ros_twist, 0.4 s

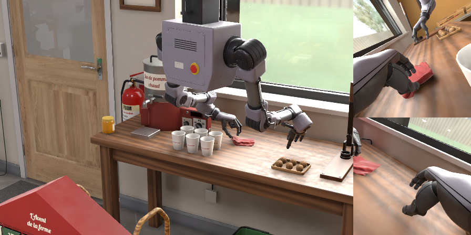R 582 -67 866, 4 35 -94, 87 45 20, 58, tips 15 10 125, 24 83 125, 5 83 125, -14 83 121, -36 84 109. L 520 242 844, 11 -38 -92, -53 76 -38, 26, tips 15 -26 125, 22 -67 125, 5 -67 125, -11 -41 66, -27 -37 59. Base. Camera -1570 -1486 1850, 66 68 -32, 72 -70 -1

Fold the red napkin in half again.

right_twist: {linear: {x: 0.000, y: 0.000, z: 0.000}, angular: {x: 0.00, y: 0.00, z: 0.00}}
right_gripper: {position: 0.058}
right_thumb: {thumb_x: 0.000, thumb_y: 0.000, thumb_z: 0.000}
right_index: {index_x: 0.000, index_y: 0.000, index_z: 0.000}
right_middle: {middle_x: 0.000, middle_y: 0.000, middle_z: 0.000}
right_ring: {ring_x: 0.000, ring_y: 0.000, ring_z: 0.000}
right_little: {little_x: 0.000, little_y: 0.000, little_z: 0.000}
left_twist: {linear: {x: 0.005, y: -0.011, z: -0.040}, angular: {x: 0.00, y: 0.00, z: 0.00}}
left_gripper: {position: 0.026}
left_thumb: {thumb_x: 0.000, thumb_y: 0.000, thumb_z: 0.000}
left_index: {index_x: 0.000, index_y: 0.000, index_z: 0.000}
left_middle: {middle_x: 0.000, middle_y: 0.000, middle_z: 0.000}
left_ring: {ring_x: 0.000, ring_y: 0.000, ring_z: 0.000}
left_little: {little_x: 0.000, little_y: 0.000, little_z: 0.000}
cmd_vel: {linear: {x: 0.000, y: 0.000}, angular: {z: 0.000}}
